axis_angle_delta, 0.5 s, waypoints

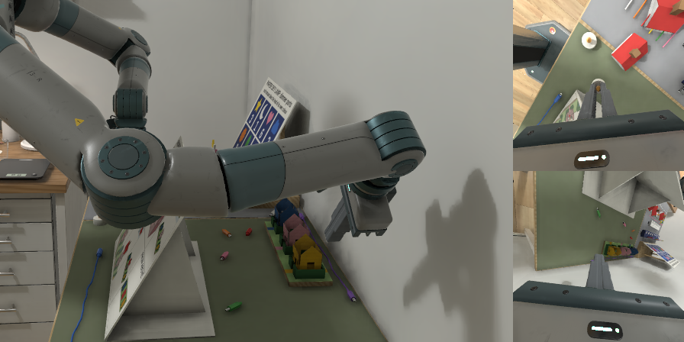R 691 -317 1021, -5 65 -76, -5 75 65, 0. L 349 219 866, 0 0 -100, 70 71 0, 11. Base. Camera 393 -1230 1412, 17 94 -29, 99 -16 5

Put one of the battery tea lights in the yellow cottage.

right position: 0.0 0.0 0.0
left position: 3.6 4.2 6.1; rotation: -0.03 0.10 0.99 2.4; gripper: 0.9
base: 0.0 0.0 0.0
